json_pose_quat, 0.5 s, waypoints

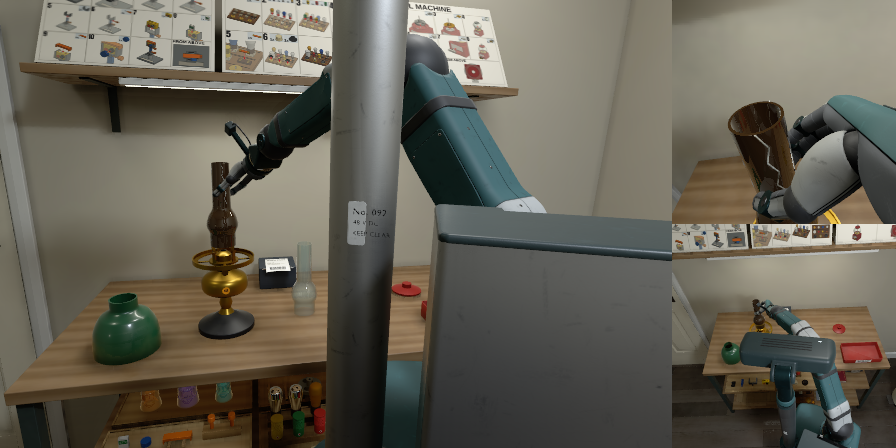R 494 603 361, -9 76 -64, 100 9 -3, 37, tips 15 17 124, 21 68 126, 4 69 125. Camera -349 129 504, 95 21 -23, 22 -97 2
{"arm": {"position": [0.494, 0.603, 0.361], "rotation": [0.321, -0.615, -0.665, -0.277], "gripper": 0.037, "thumb": [0.015, 0.017, 0.124], "index": [0.021, 0.068, 0.126], "middle": [0.004, 0.069, 0.125]}}

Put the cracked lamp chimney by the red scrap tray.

{"arm": {"position": [0.494, 0.603, 0.373], "rotation": [0.321, -0.612, -0.668, -0.277], "gripper": 0.022, "thumb": [0.016, 0.029, 0.122], "index": [0.021, 0.058, 0.123], "middle": [0.004, 0.067, 0.125]}}
